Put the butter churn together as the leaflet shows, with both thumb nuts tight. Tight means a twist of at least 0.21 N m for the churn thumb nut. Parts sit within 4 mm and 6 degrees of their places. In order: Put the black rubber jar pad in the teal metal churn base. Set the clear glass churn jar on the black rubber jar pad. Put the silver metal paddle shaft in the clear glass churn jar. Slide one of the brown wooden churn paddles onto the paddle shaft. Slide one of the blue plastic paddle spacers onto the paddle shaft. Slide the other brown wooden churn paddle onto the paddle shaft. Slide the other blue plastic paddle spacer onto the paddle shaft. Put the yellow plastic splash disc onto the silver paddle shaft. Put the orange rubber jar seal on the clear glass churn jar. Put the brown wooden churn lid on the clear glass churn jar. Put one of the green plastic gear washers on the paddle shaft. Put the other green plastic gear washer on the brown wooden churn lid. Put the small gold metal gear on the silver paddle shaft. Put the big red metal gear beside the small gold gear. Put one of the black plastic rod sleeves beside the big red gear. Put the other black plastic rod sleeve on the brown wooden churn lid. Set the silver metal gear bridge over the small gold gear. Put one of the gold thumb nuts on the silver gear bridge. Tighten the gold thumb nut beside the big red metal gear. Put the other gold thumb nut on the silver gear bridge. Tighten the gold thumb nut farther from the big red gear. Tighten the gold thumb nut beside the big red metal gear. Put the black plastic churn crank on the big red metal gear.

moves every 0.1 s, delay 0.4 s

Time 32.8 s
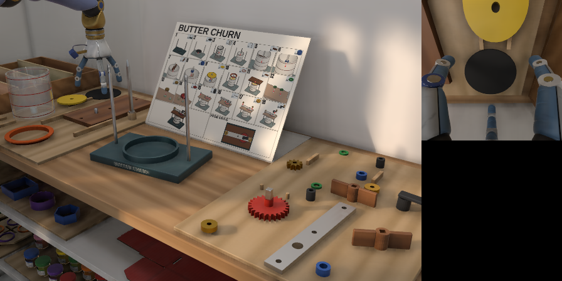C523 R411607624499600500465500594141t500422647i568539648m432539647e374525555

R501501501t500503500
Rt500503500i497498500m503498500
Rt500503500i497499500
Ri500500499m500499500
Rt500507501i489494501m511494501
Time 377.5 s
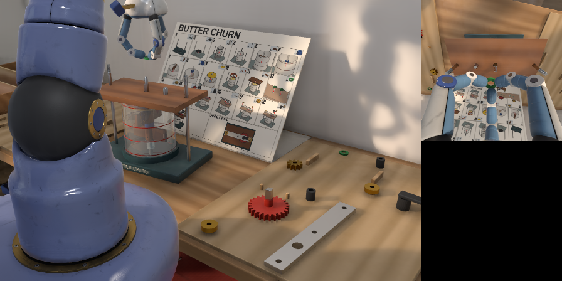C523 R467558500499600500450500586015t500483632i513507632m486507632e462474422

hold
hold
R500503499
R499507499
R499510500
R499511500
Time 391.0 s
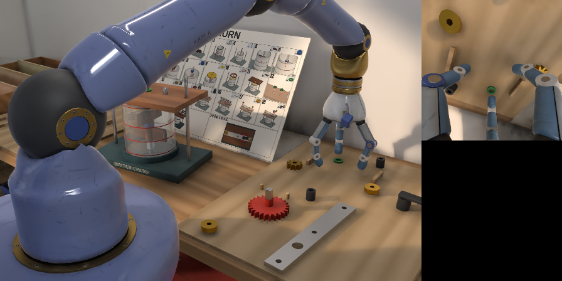C523 R571609479499600498426501568082t500449647i543524647m459524647e514515431

R502500510501496499500t500507496i496498498m509495496
R501502507i496498499m503498499
R501502504500499500500t500502500i497498500m504498500
R501502501t500498502i498499499m502499499
Rt500497502i496497498m505497498
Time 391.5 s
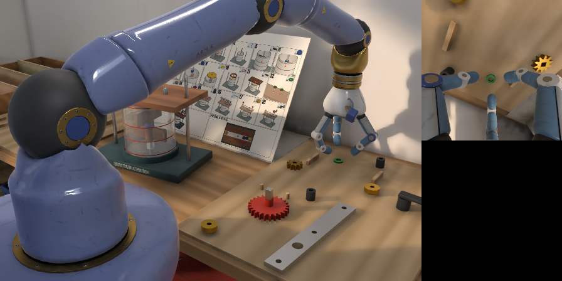C523 R573609486499600499420500560048t500468635i527516634m472516635e515523434

Rt500503499i499499500m501499500
hold
R500500500t500504498i501501501m498501501
R500503500t500501500
R500507500t500499500i501501500m498501500
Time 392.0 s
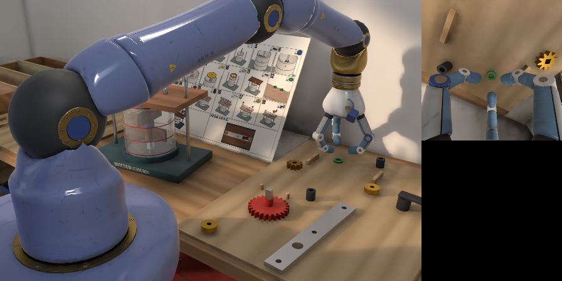C523 R573610489499600499418500557036t500472634i522513632m478512632e516526435

R501509500
R501509500
R500507500
R500505500
R500504500
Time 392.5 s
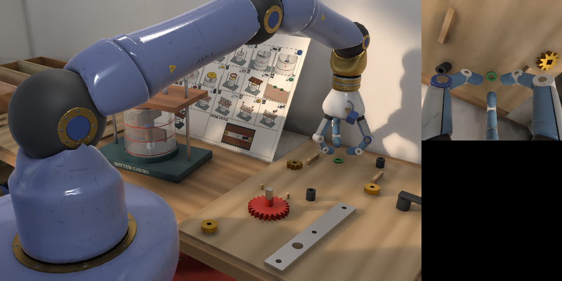C523 R573611489499600499418500557034t500475633i522512632m478512633e516526435

R500504500
R500504500
R500504500
hold
hold
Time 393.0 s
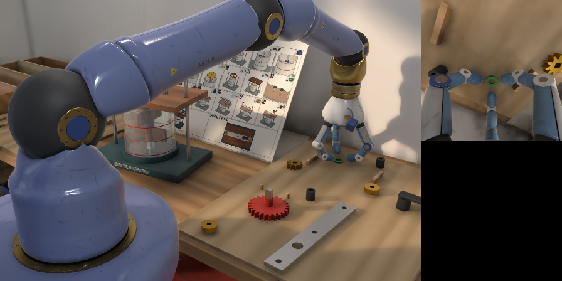C523 R574615489499600499418500557035t500474632i522513632m478513632e516529436

hold
R500501500
hold
R500501500
hold
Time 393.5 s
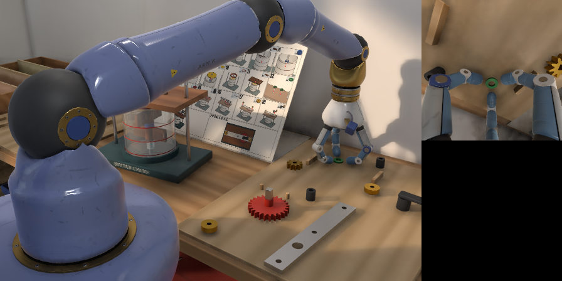C523 R574616489499600499418500557035t500474632i522513632m478513632e516530436

hold
hold
R500500500
hold
R500501500
hold
hold
Rt500506500i496498500m504498500
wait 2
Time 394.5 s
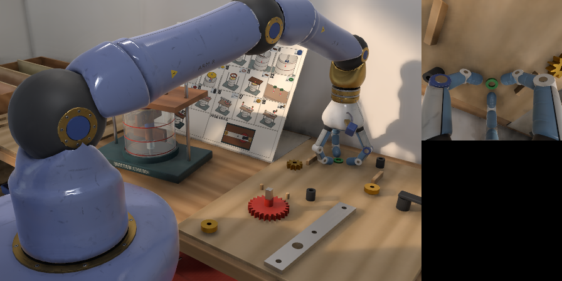C523 R574617489499600499418500557035t500474632i522513632m478513632e516530436

Rt500503500i496498500m504498500
Ri496498501m504498501
Rt500502501
Rt500503500i496498500m504498500
Rt500504500i496497500m504498500
Rt500504500i496497500m504498500
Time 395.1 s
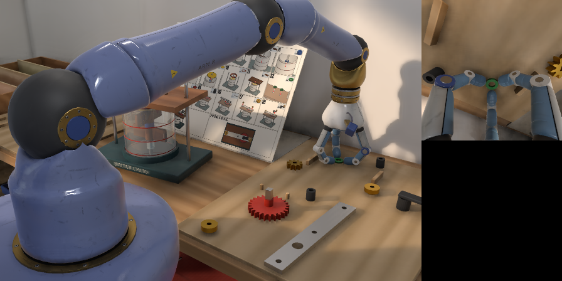C523 R574617489499600499418500557024t500480632i517510632m482510632e516530436

Rt500499500i499499500m501499500
R500501500t500501498i497498497m503498497
Rt500502497i496497496m504497496
Rt500503498i496498497m504498497
hold
hold
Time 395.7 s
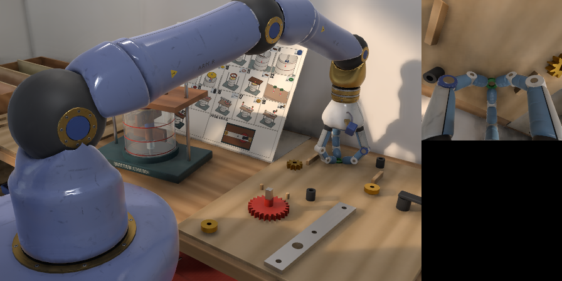C523 R574617489499600499418500557017t500483633i514508633m486508633e516530436

R500498500
R500496500
R500493500
R500491500
R500491500
R500491500
R500490500
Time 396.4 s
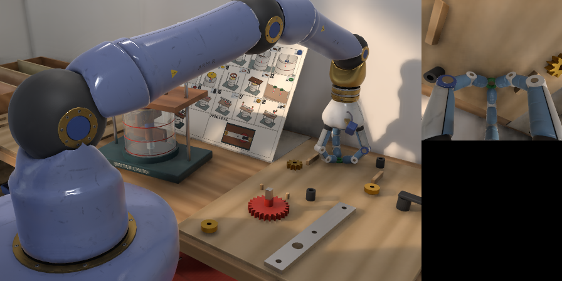C523 R574616489499600499418500557016t500483632i513508632m487507632e516530436

R500491499
R500495499
R500498500
hold
hold
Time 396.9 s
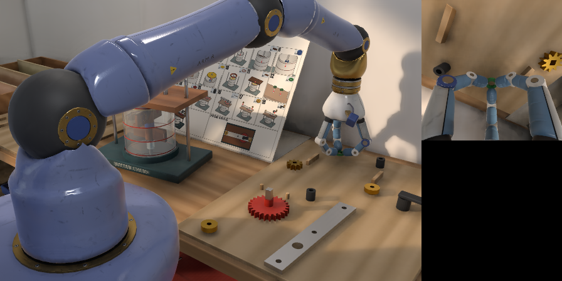C523 R574612489499600499418500557015t500483632i513508632m487507632e516527435

R499496498
R497491496
R495485495
R494482494m503499499
R490479493500501500500e490473495
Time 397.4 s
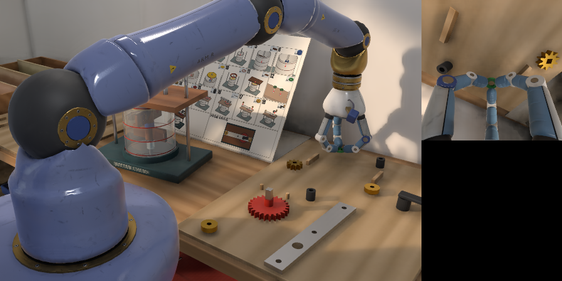C523 R574610489499600499418500557015t500484632i513508632m487507632e516526435

R485477492500503500500
R478474492500506500500
R474473492500507501500
R470472492500508501500i497498498
R468470492499509501500
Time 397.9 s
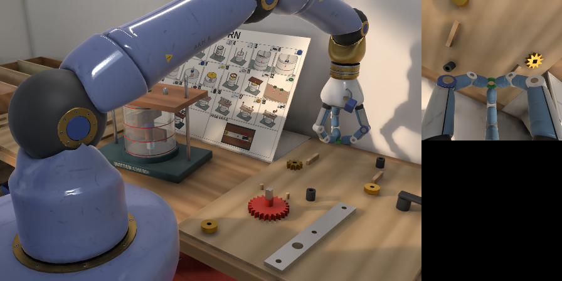C523 R571602486500600500418500558015t500484632i513508632m487507632e513516433

R467469492499509501500
R467469492499509501500
R468468491499509501500
R468469492500509501500
R467470493500509501500
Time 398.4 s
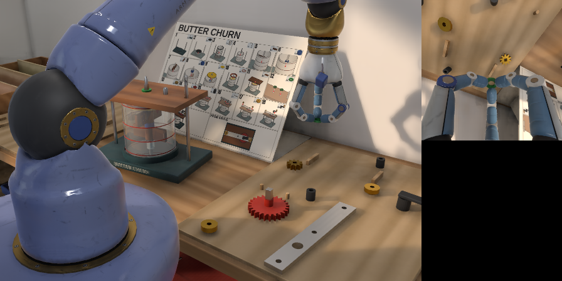C523 R556588482500600500427500568015t500484632i513508632m487507632e502496428

R466472494499509501500
R465475497499509501500
R464478500499509501500
R463482503
R461485505499502500500
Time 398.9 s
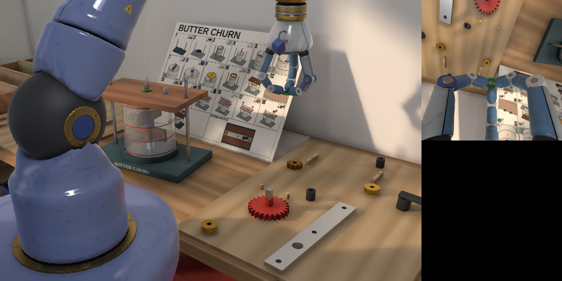C523 R538571478500600501440499580015t500484632i513508632m487507632e488480420

R460488509
R459491511500500501500
R459495513t500501499
R458496514
R459497514
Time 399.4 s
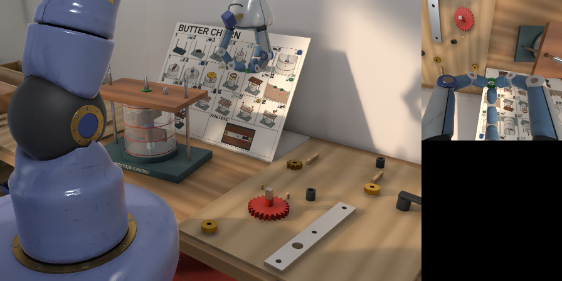C523 R518560478500600500450500586015t500484632i513508632m487507632e475473414

R460497514m502498498
R462498514
R466500512
R474507509
R482514507
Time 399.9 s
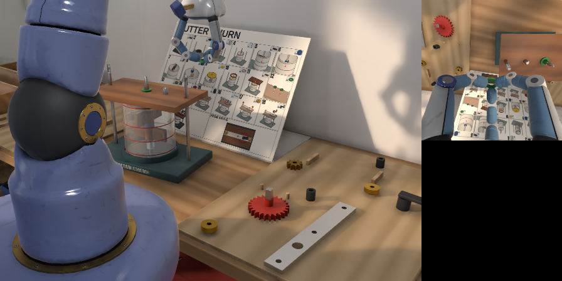C523 R496557486499600500450500586015t500484632i513507632m487507632e468471413

R488517505
R492516503
R495513502
R496510501i497498498
hold
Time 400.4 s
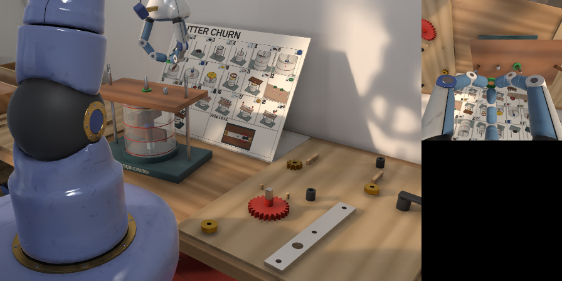C523 R479559492499600500450500586015t500483632i513507632m487507632e465472417

hold
R500500500
hold
hold
R500503500
